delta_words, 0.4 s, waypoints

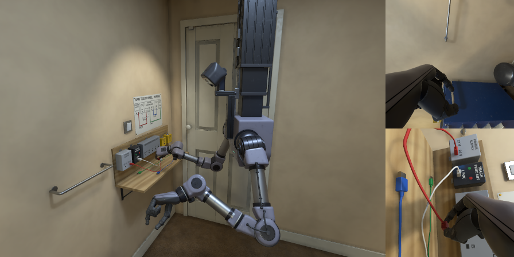R -281 626 1554, -36 69 63, -93 -22 -29, 2, tips 12 35 125, 21 59 126, 5 45 63, -12 42 56, -28 40 51. L -155 535 668, -39 66 -64, 92 22 -33, 16, tips 15 -25 124, 22 -68 126, 5 -43 74, -11 -40 66, -27 -38 59. Base. Camera 1532, 0 24 97, 100 0 0

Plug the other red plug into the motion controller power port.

R left 25 up 32 near 17 tipnear 2 ccw 17 tipleft 2 close 1t506518494i498482493m500500500r500500500l500500500 L right 0t500500500i500500500m500500500r500500500l500500500 B500500500
